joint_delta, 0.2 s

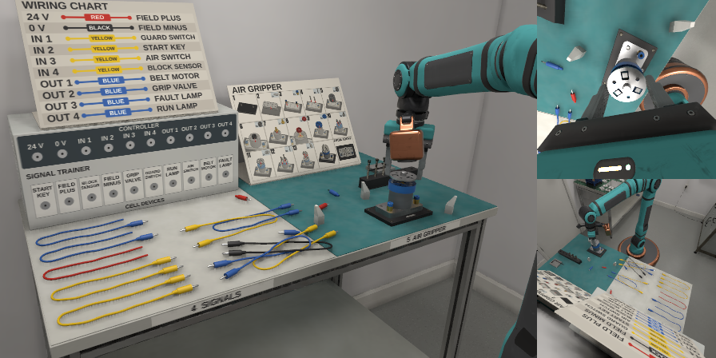R joints 2 -6 109 0 77 -150, 591 -23 112, 0 0 -100, -54 -84 0, 64. Base. Camera -397 497 485, 92 -17 -35, -17 -98 2

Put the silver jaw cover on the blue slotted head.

R500500504500496500490
